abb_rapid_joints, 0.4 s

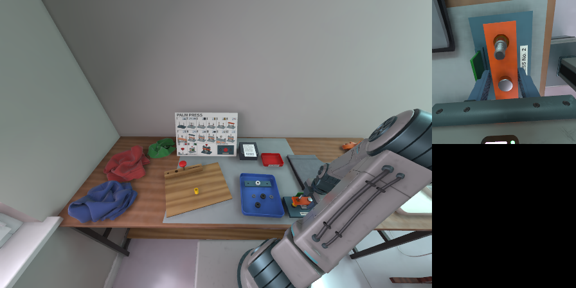R joints 58 32 14 123 -17 26 -121, 347 -300 865, 0 0 -100, -100 1 0, 45. Torso joints 535. Base. Head 0 42. Camera 7 150 1553, 74 0 -67, 0 -100 0
MoveAbsJ [57.8,32.4,13.6,123.0,-16.5,26.3,-120.5], vmax, fine, tool0;
g_MoveTo 44.6;
Set_torso [534.9];
Set_base [0.0,0.0,0.0];
Set_head [0.1,42.0];

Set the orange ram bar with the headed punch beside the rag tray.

MoveAbsJ [57.6,32.5,13.5,123.0,-16.6,26.2,-120.4], vmax, fine, tool0;
g_MoveTo 4.6;
